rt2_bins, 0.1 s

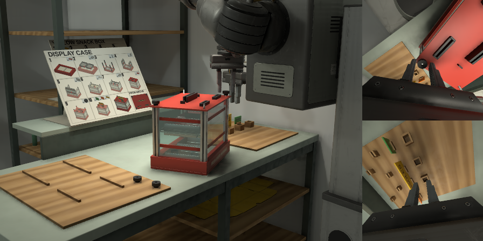R 642 -318 147, 0 0 -100, -100 0 0, 20. L 471 -93 236, 0 0 -100, 57 82 0, 34. Base. Camera -587 957 454, 76 -61 -22, -63 -78 0

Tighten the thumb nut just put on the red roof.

0 128 128 128 128 128 128 208 128 128 128 128 128 131 177 128 128 128
